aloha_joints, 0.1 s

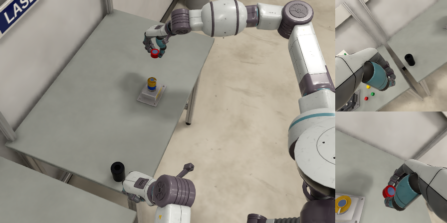R joints -23 107 49 94 72 -57 51, 773 -597 158, 0 0 -100, 91 -41 0, 34, tips 21 29 153, 30 85 155, 6 82 154. L joints 118 53 -71 131 67 -87 63, 617 111 233, 0 0 -100, -98 22 0, 0, tips 21 -51 153, 30 -66 154, 6 -64 154. Torso joints 393. Camera 479 463 1243, 11 -56 -82, -97 -25 4
[2.067, 0.922, -1.244, 2.291, 1.170, -1.526, 1.108, 0.00, 0.021, -0.051, 0.153, 0.030, -0.066, 0.154, 0.006, -0.064, 0.154, -0.409, 1.864, 0.862, 1.640, 1.251, -1.001, 0.887, 0.29, 0.021, 0.029, 0.153, 0.030, 0.085, 0.155, 0.006, 0.082, 0.154, 0.393]

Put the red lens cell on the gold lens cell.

[2.066, 0.924, -1.244, 2.291, 1.169, -1.524, 1.107, 0.00, 0.021, -0.053, 0.153, 0.030, -0.064, 0.154, 0.006, -0.064, 0.154, -0.368, 1.959, 0.850, 1.755, 1.164, -1.250, 1.343, 0.17, 0.022, 0.038, 0.151, 0.030, 0.078, 0.153, 0.006, 0.079, 0.153, 0.393]
